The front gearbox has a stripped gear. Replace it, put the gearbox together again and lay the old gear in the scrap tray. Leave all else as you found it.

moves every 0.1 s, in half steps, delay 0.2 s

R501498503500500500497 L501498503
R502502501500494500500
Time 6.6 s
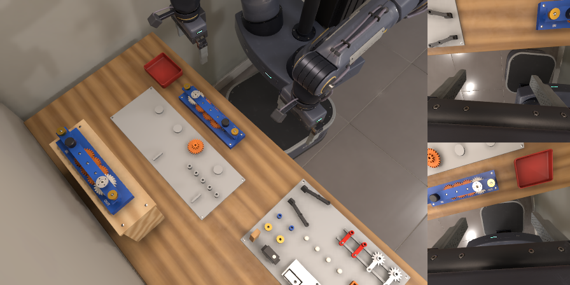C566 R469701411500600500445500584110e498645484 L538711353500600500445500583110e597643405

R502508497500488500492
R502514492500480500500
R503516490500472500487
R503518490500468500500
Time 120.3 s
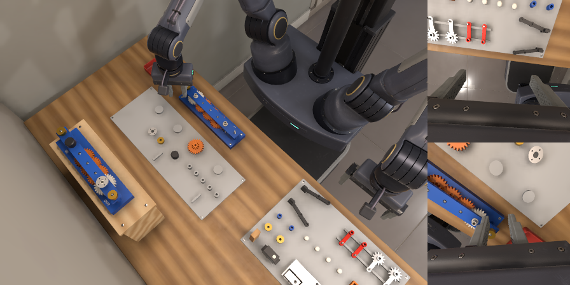C566 R457730393500600499401500513032e495644458 L574711303500600500429500571110e621643365

R519508532500536500500
R516514525500534500500
R511520518500532500500
R507522508500526500500
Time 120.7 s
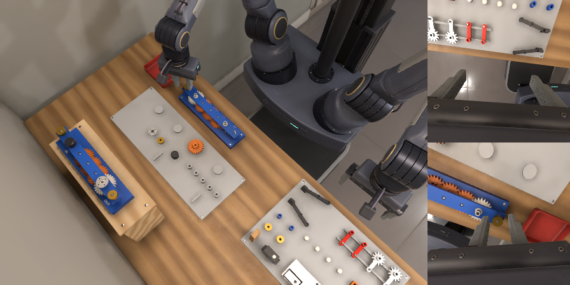C566 R460731400500600499408500539032e498644463 L574711303500600500429500571110e621643365

R504518505500518500500
R502514501500510500500
R502512501
R501508503
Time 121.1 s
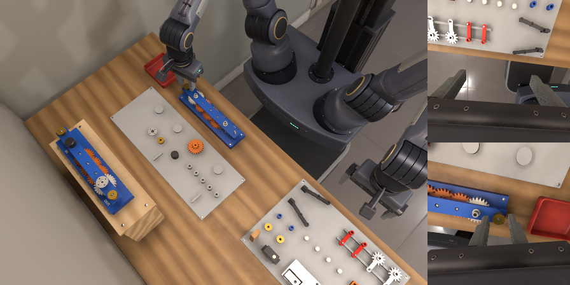C566 R462735401500600499416500554032e498644462 L574711303500600500429500571110e621643365

R501504503
hold
hold
hold
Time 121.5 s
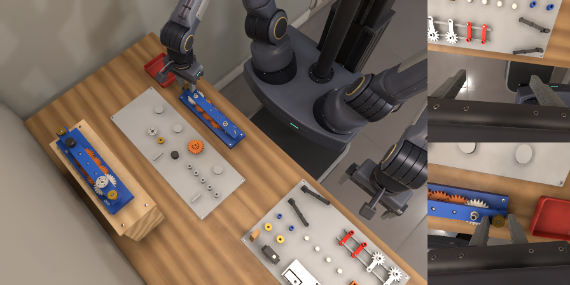C566 R462737401500600499416500555032e498644462 L574711303500600500429500571110e621643365

R500498500500514500503
R500496500500536500500
R500496500500568500500
R502496501500596500500
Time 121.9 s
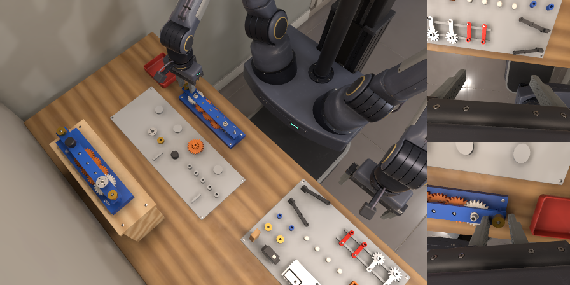C566 R461737401500600500423500564032e498644462 L574711303500600500429500571110e621643365

R502498501500612500495
R502500501500614500500
R501500503500616500500
R502498501500614500500
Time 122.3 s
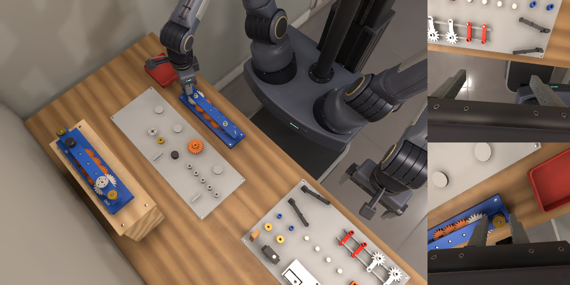C566 R461737401500600500487500599030e498644461 L574711303500600500429500571110e621643365

R502498501500616500500
R502498501500614500500
R501500503500616500500
R501498503500616500500
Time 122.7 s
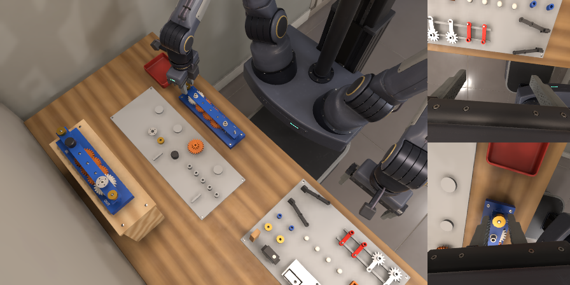C566 R462737401500600501571500570030e499643461 L574711303500600500429500571110e621643365

R501498503500616500500
R500498500499606502500
R500500500499566502500
R502500501500528500500
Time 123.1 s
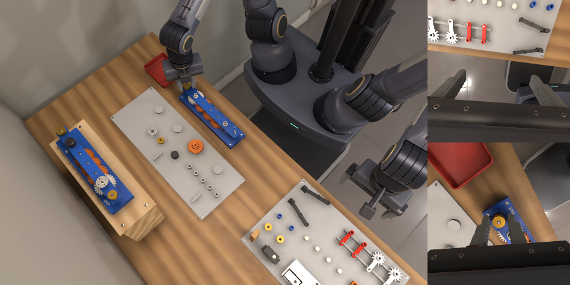C566 R461737401500600500600500507030e499643460 L574711303500600500429500571110e621643365

hold
hold
R501498503500498500485
hold
hold
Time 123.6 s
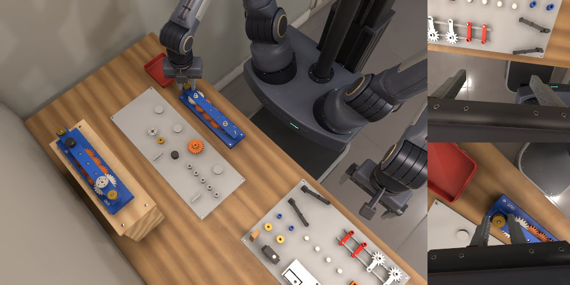C566 R462737401500600501600500495030e499643460 L574711303500600500429500571110e621643365

hold
hold
hold
R500500500499494502500
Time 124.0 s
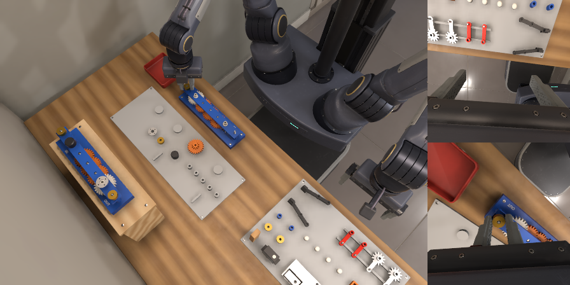C566 R462737401500600501600500495021e499643460 L574711303500600500429500571110e621643365

R500500500499456502500
R500500500500414500500
R500500500500394500500
R500500500500388500500
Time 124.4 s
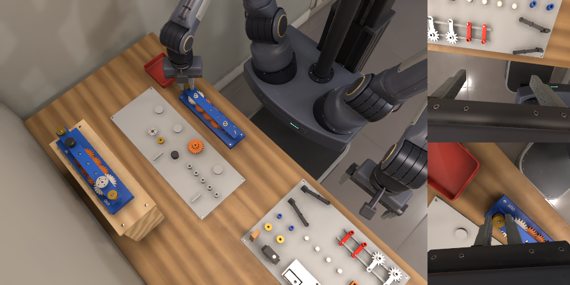C566 R462737401500600501599500515021e499643460 L574711303500600500429500571110e621643365

R500500500498388499500
R500498500498386499500
R500498500500386500500
R500498500499386502500
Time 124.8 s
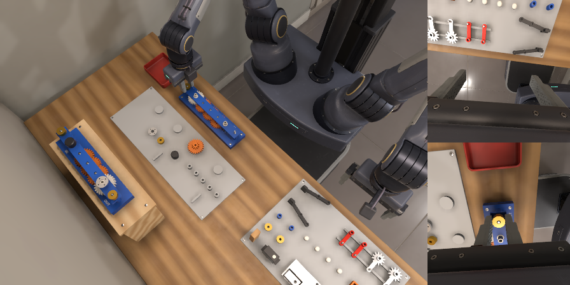C566 R462737401500600500550500586021e499643461 L574711303500600500429500571110e621643365

R500498500499388502500
R500498500500384500500
R500498500500388500500
R500498500498386499500
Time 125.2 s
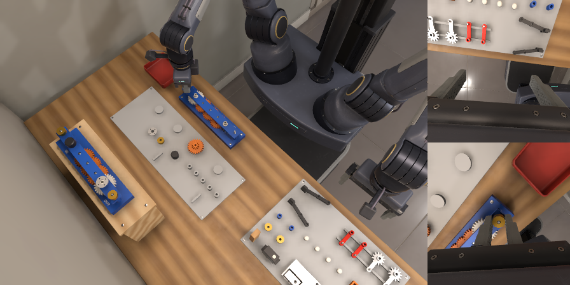C566 R461737401500600500482500598021e498644461 L574711303500600500429500571110e621643365

R500498500498388499500
R500498500497388501500
R500498500499388502500
R500498500499388502500
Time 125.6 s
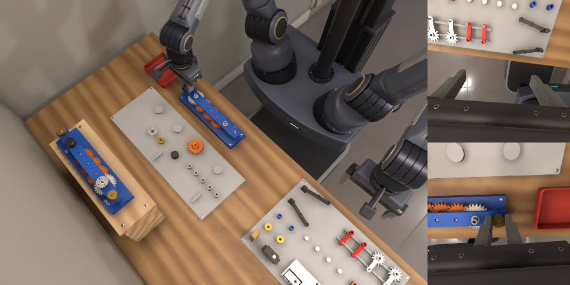C566 R461736401500600500411500545021e497644462 L574711303500600500429500571110e621643365

R500498500500388500500
R500498500500388500500
R500498500500388500500
R500498500500388500500
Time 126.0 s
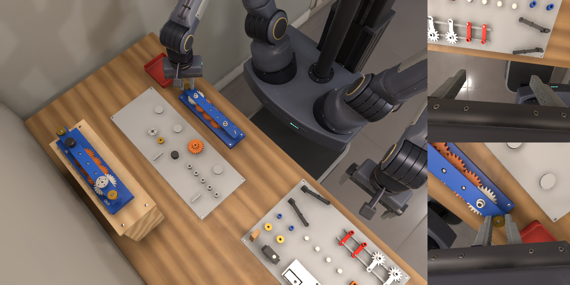C566 R462736401500600500403500477021e497644462 L574711303500600500429500571110e621643365

R500498500498390499500
R500498500498388499500
R500498500499388502500
R500498500499386502500
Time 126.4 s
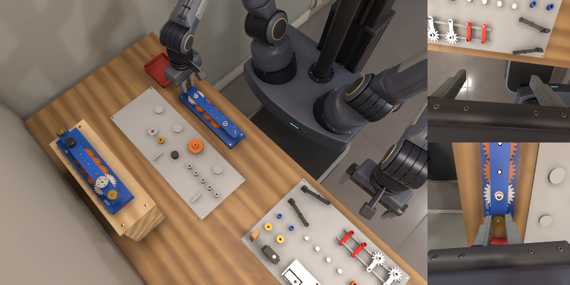C566 R462736401501600500449500414021e496644463 L574711303500600500429500571110e621643365

R500498500499388502500
R502498501498396499500
R502498501498434499500
R502498501500474500500
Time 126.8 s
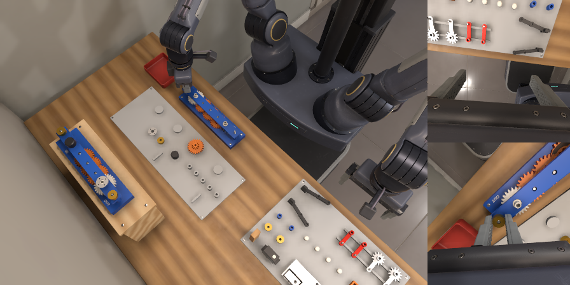C566 R462736401500600500527500404021e496645463 L574711303500600500429500571110e621643365

hold
hold
R502498501499500502514
R502498501499500502509
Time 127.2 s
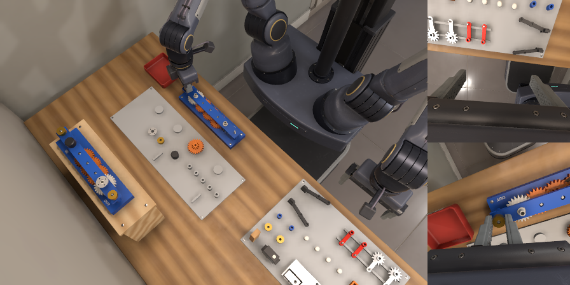C566 R462736401501600500545500411021e496645463 L574711303500600500429500571110e621643365

hold
hold
R501498503500508500500
R501500503500544500500
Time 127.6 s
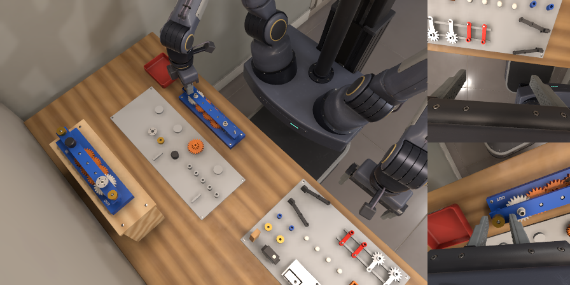C566 R462736401500600500545500411032e496645463 L574711303500600500429500571110e621643365

R500500500500584500500
R502500501500606500500
R501498503500612500500
R501498503500612500500
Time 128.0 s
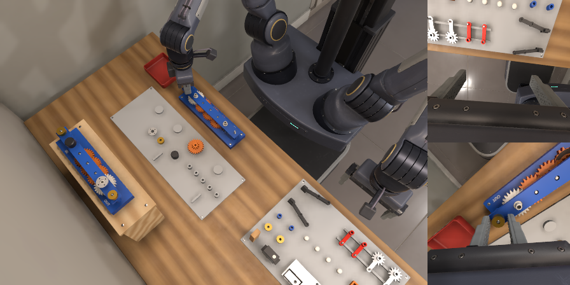C566 R462736401500600500497500400030e496645463 L574711303500600500429500571110e621643365

R502498501500612500500
R502500501500610500500
R502500501500614500500
R501500503500614500500
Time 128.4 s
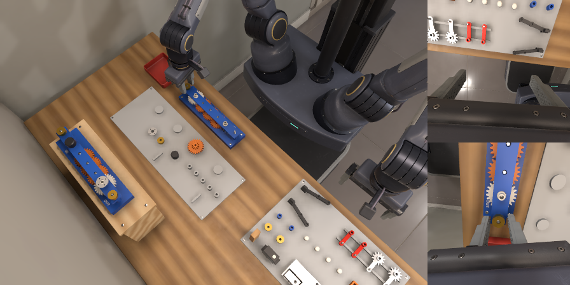C566 R462736401500600500426500432030e497644462 L574711303500600500429500571110e621643365

R502498501500610500500
R502498501500612500500
R502498501500610500500
R501500503500612500500
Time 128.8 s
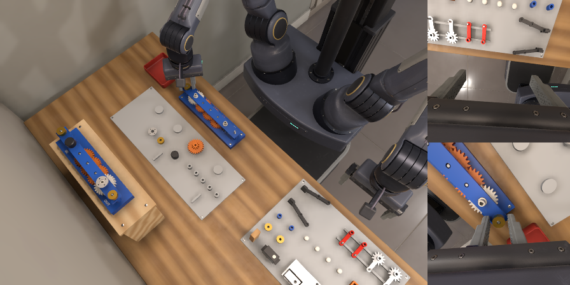C566 R462736401500600500400500508030e497644462 L574711303500600500429500571110e621643365

R501498503500612500500
R501498503500612500500
R502498501500610500500
R502500501500610500500
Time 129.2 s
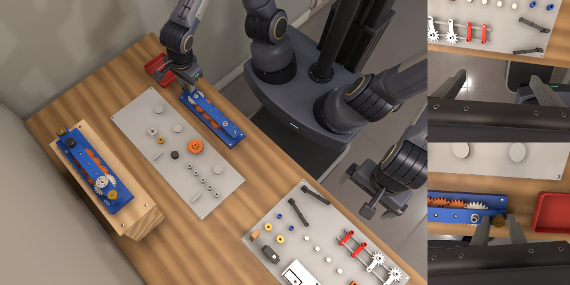C566 R461736401500600500437500577030e498644462 L574711303500600500429500571110e621643365

R502500501500614500500
R501500503500614500500
R502498501499612502500
R502498501499612502500
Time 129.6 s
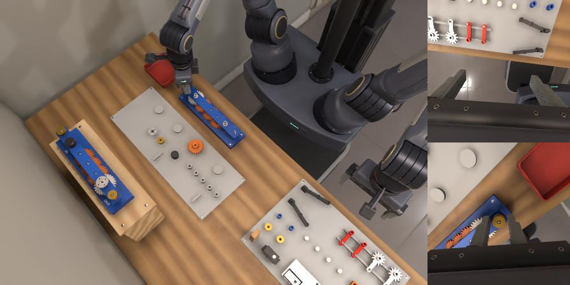C566 R461736401500600500511500599030e498643461 L574711303500600500429500571110e621643365

R502498501500612500500
R499500502500612500500
R499500502500612500500
R501500503500610500500
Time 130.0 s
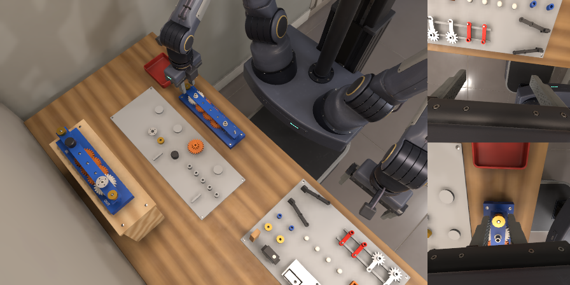C566 R462736401500600501580500560030e499643460 L574711303500600500429500571110e621643365

R502498501500604500500
R502498501499568502500
R502498501499526502500
hold
